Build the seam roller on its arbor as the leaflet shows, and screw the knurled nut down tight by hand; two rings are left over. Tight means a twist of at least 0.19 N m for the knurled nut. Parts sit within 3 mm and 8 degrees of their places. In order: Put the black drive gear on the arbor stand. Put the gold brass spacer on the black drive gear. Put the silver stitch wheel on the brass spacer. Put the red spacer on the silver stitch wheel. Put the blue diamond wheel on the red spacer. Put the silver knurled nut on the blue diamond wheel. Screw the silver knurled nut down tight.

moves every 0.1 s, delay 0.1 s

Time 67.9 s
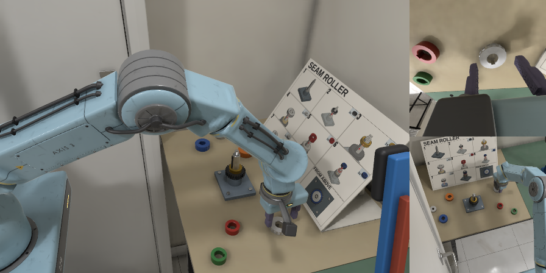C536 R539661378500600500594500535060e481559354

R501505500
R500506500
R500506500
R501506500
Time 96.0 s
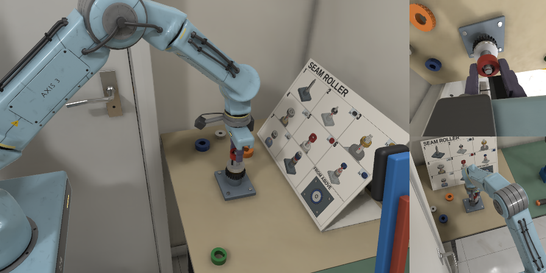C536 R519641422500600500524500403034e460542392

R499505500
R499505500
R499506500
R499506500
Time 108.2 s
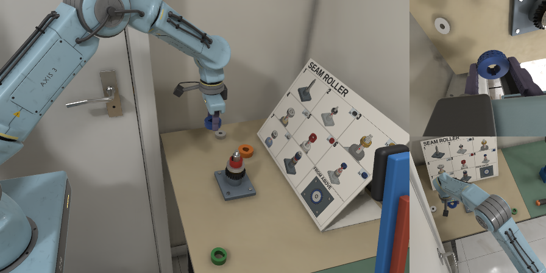C536 R504634451500600500521500402048e450542407

R506494490
R505495489
R505497489499499500500
R506498490
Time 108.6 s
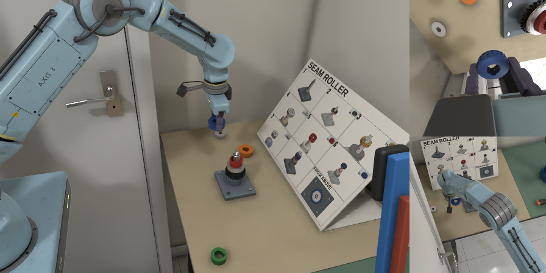C536 R507632447500600500521500402048e450540404

R506499490
R506499489
R506499489
R506499489
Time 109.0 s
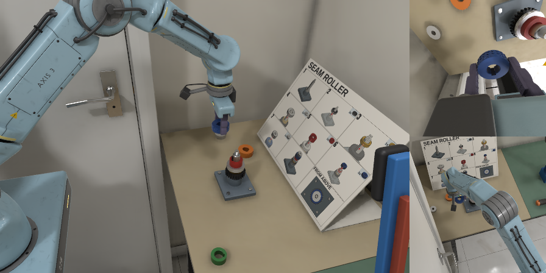C536 R510632442500600500522500402048e452540401

R506499488
R506498488500499500500
R505499490
R506499489
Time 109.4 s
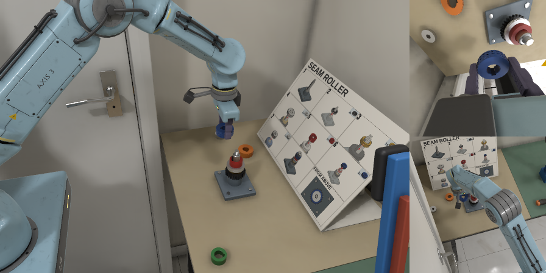C536 R512632437500600500523500403048e453539399

R507500487
R507499486
R505499487
R505499488
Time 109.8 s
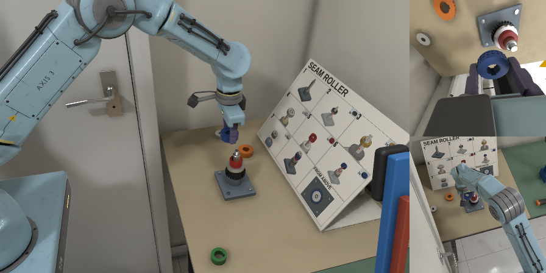C536 R515632432500600500523500403048e455538396

R505499489500499500500
R506500489
R506501489
R505502490
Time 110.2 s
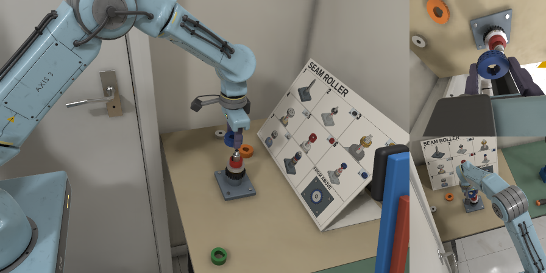C536 R517632427500600500524500403048e456538393

R504503492
R503502494
R502501496
hold
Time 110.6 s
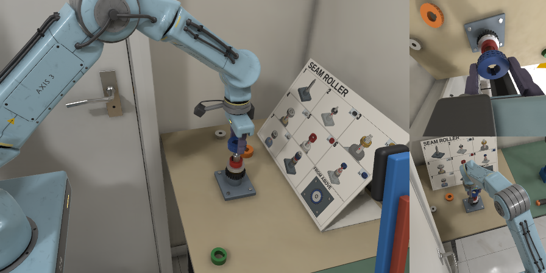C536 R519633424500600500524500403048e457539392

hold
hold
R500500500
R501501500
R500503500
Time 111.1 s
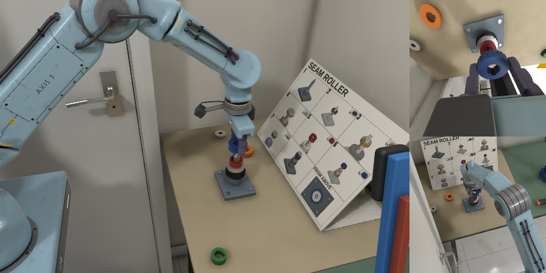C536 R519633423500600500524500403048e458539392

R500504500
R500505500
R499505500
R499505500
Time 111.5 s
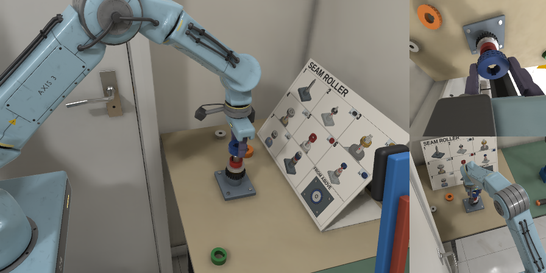C536 R519636423500600500524500403048e458540392

R499504501
R499504501
R499503500
R500502500
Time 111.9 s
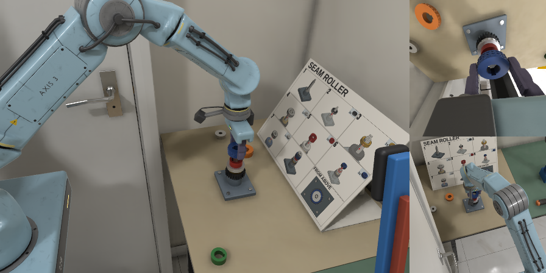C536 R519638424500600500524500403048e459540393

R500501500
R500501500
R500501500
R500502500
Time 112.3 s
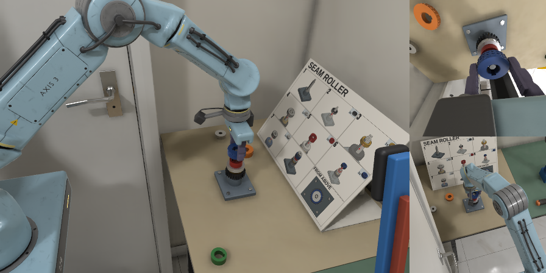C536 R519638424500600500524500403048e459541393

R500502500
R500502501
R500501500
R499501500
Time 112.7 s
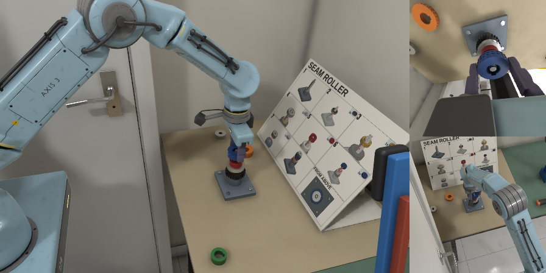C536 R519639424500600500524500403048e459542393

R499502500
hold
R500501500
R500502500
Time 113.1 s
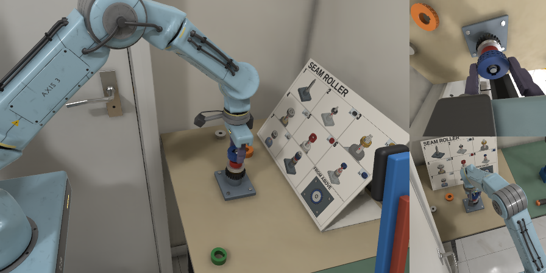C536 R519640424500600500524500403048e460542393

R500503500
R500504500
R501504500
R500504500
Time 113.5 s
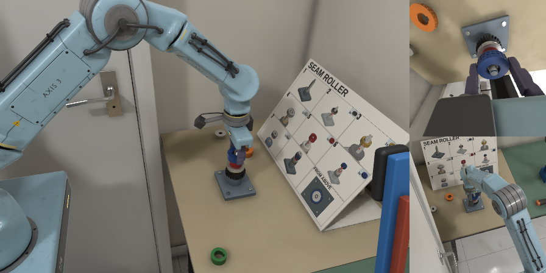C536 R519642424500600500524500403048e460542393

R500503500
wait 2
R500501500500500500514
R500501500500500500506
hold
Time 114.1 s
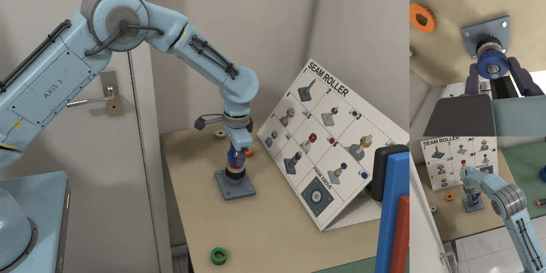C536 R519643424500600500524500403048e461543394

hold
hold
hold
hold
hold
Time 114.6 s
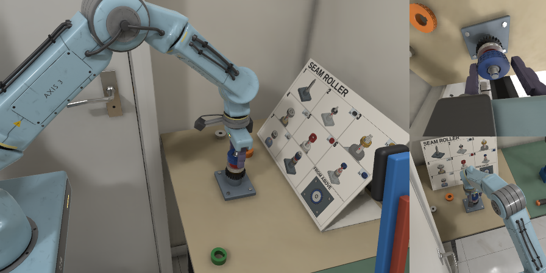C536 R519643424500600500524500403054e461543394

R500500501500500500505
hold
R500499502
R499498503
R499498503
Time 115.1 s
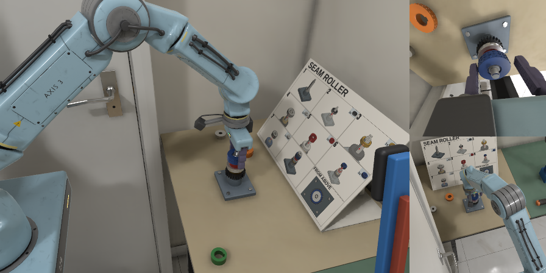C536 R519643424500600500524500403059e460543394

hold
hold
hold
R500497500
R500493499
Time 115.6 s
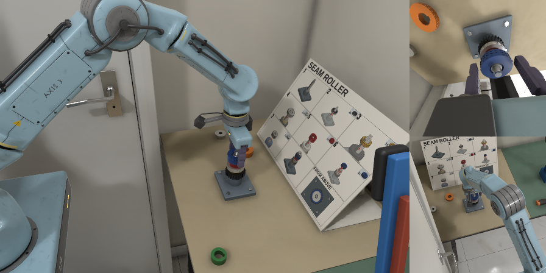C536 R519642425500600500524500403059e460543394

R500489499
R500487499
R499483503
R498481507
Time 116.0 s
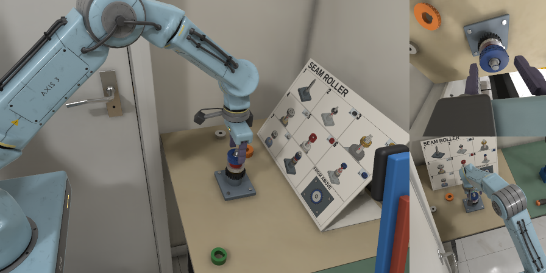C536 R519638424500600500524500403059e459541393

R498485512
R497492516
R495497520
R494498522500498500500
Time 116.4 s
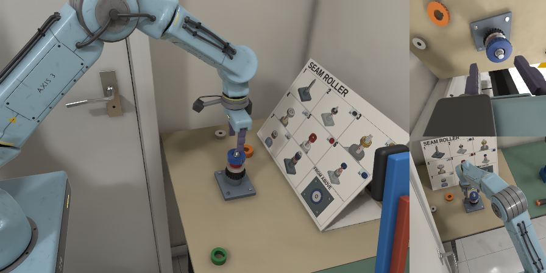C536 R517632430500600500524500403059e456540396

R494499523500493500500
R494500523500488500500
R495501522500485500500
R496501522501484500500
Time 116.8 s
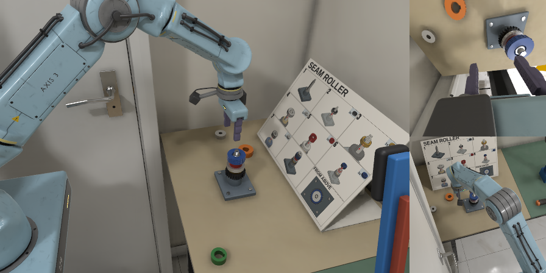C536 R515631440500600499536499407059e455542400

R496502522501484500500
R495503521500484500500
R495504521500484500500
R496505521500484500497
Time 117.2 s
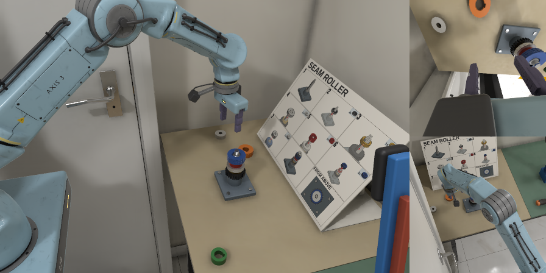C536 R513632450500600500558500418059e456546404

R497507521500484500500
R496508520500484500495
R496509519500485500500
R497509518500485500497
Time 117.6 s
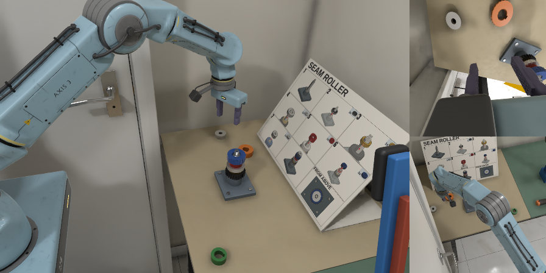C536 R511635458500600500574500433052e457550407

R496512518500484500500
R495513518501484500500
R496515518501484500500
R497515517500485500500
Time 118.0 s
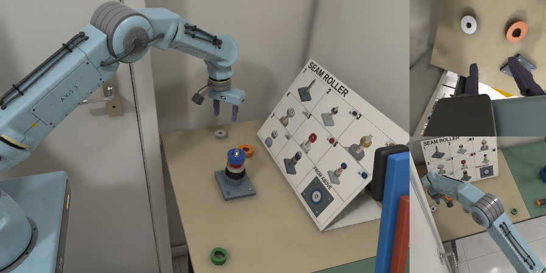C536 R509641467500600500590500456049e459558412

R497516515500485499500
R497518515500484500500
R498518513500484500500
R499519509500485500500
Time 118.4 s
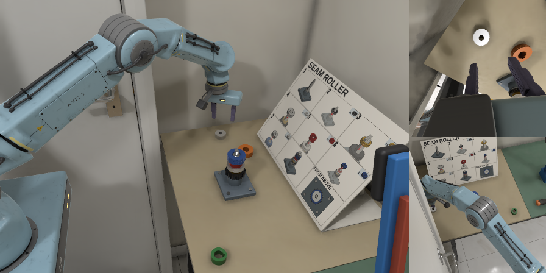C536 R508648474500600500598500478049e460566417

R499519506501490500500
R499520504
R499518501
R499515500
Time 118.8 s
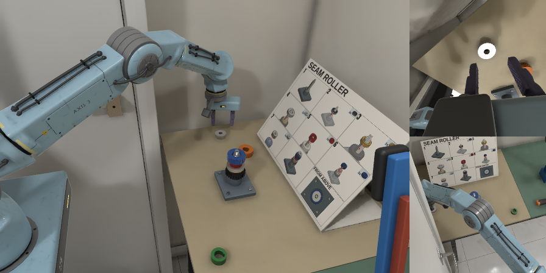C536 R508656476500600500599500490049e461571418

R499511500
R499508500
R499504500
R500502500
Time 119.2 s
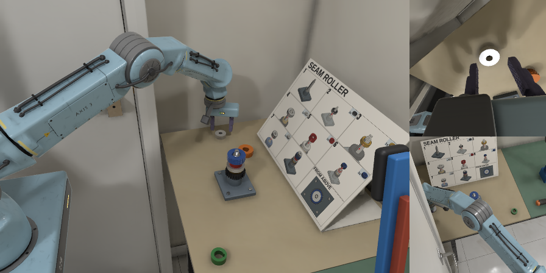C536 R507661476500600500599500490049e462574419

hold
hold
R500501500
R501502500
R501504500
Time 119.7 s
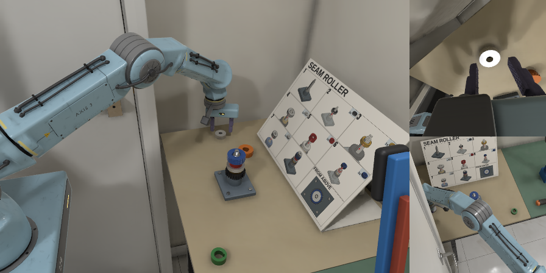C536 R507662476500600500599500490049e462574419

R500506500
R500506500
R500506501
R501506501
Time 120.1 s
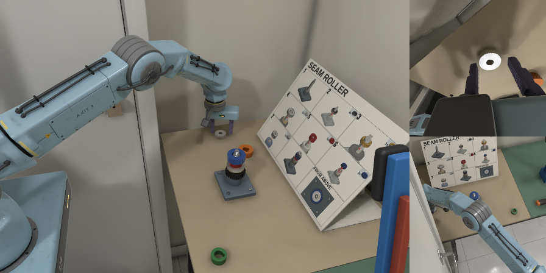C536 R507664476500600500599500490049e462576419

R501506501
R501505500
R501503500
hold
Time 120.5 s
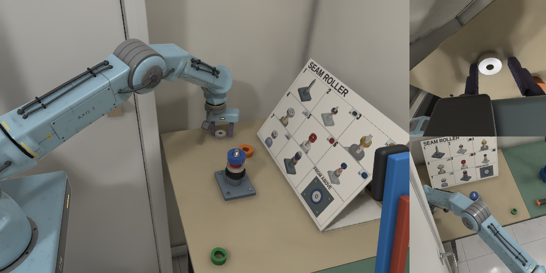C536 R508666476500600500599500490049e462578420

R500500500
R500500500500500500460
R500500500500500500460
R500500500500500500460
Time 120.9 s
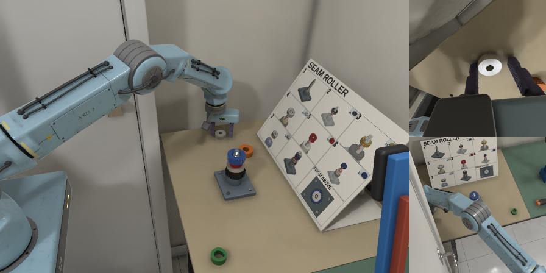C536 R508667476500600500599500490041e462578420

R499500500500500500464
hold
R500500500
hold
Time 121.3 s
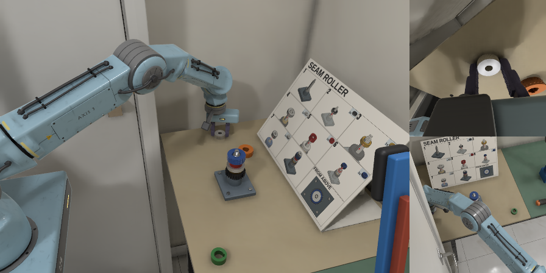C536 R508667476500600500599500490036e462578420

hold
R500498500
R500495500
R500492500
R500490500
R500488499
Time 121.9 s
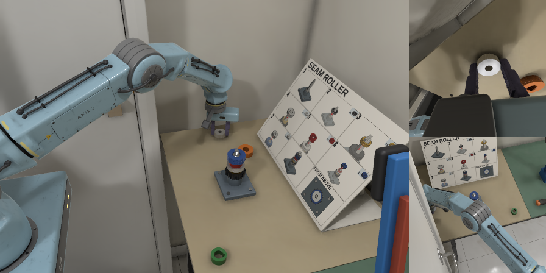C536 R508664476500600500599500490036e462576419

R499486499
R500485498
R500485497
R500486496
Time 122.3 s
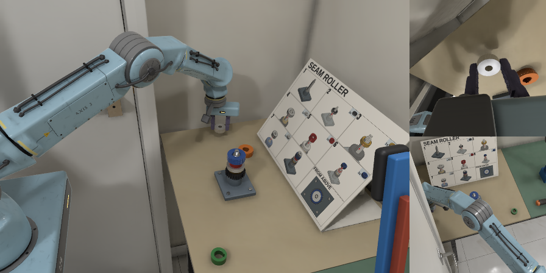C536 R508658476500600500599500489036e461572418

R500486496
R501487495
R502487493499499500500
R502487492499496500500
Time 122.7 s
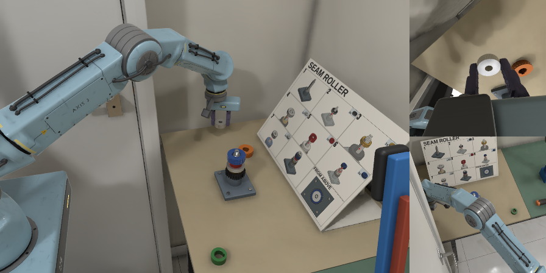C536 R508653474500600500599500490036e461568416

R502487491500493500500
R502487489500492500500
R502488488500492500500
R502488489500491500500
